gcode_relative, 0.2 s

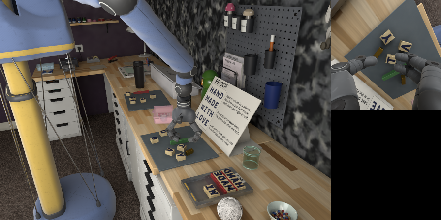R 510 -664 820, 0 0 -100, -65 76 0, 41, tips 0 -33 159, 15 30 161, -15 31 160. Base. Camera -36 -1573 1460, 41 82 -41, 89 -46 -4

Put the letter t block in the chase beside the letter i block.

G91 G1 X4.8 Y23.6 Z-13.1 A0.0 B-0.2 C-5.6 S40.7
